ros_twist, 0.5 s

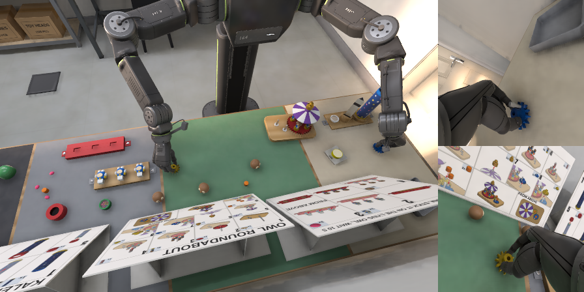R 542 -431 21, 8 19 -98, 92 -38 0, 5, tips 13 26 105, 13 51 106, 6 37 61, -8 34 54, -18 33 49. L 636 381 21, -20 7 -98, -36 -93 0, 8, tips 13 -24 104, 13 -51 106, 5 -37 62, -8 -34 56, -18 -33 50. Base. Camera 881 -360 726, -48 14 -87, 23 97 3

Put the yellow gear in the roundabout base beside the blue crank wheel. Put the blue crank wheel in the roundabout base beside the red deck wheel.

right_twist: {linear: {x: 0.000, y: -0.001, z: 0.000}, angular: {x: 0.00, y: 0.00, z: 0.00}}
right_gripper: {position: 0.000}
right_thumb: {thumb_x: 0.000, thumb_y: 0.000, thumb_z: 0.000}
right_index: {index_x: 0.000, index_y: 0.001, index_z: 0.002}
right_middle: {middle_x: 0.000, middle_y: 0.000, middle_z: -0.006}
right_ring: {ring_x: 0.000, ring_y: 0.000, ring_z: -0.005}
right_little: {little_x: 0.001, little_y: 0.000, little_z: -0.005}
left_twist: {linear: {x: 0.000, y: 0.000, z: 0.000}, angular: {x: 0.00, y: 0.00, z: 0.00}}
left_gripper: {position: 0.000}
left_thumb: {thumb_x: 0.003, thumb_y: -0.027, thumb_z: -0.009}
left_index: {index_x: 0.004, index_y: 0.025, index_z: -0.011}
left_middle: {middle_x: 0.000, middle_y: 0.000, middle_z: -0.010}
left_ring: {ring_x: -0.001, ring_y: 0.000, ring_z: -0.005}
left_little: {little_x: 0.000, little_y: 0.000, little_z: -0.005}
cmd_vel: {linear: {x: 0.000, y: 0.000}, angular: {z: 0.000}}
